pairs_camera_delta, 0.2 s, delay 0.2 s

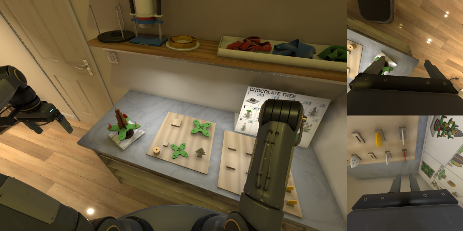R 620 126 731, 54 72 44, 35 -66 66, 22. L -473 58 534, 0 70 71, -100 2 -2, 110. Base. Camera 1585, 0 -70 -71

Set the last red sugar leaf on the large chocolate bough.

R: position x=+4 y=+17 z=+18 | base forward=+0 left=+0 turn_left=+0.0
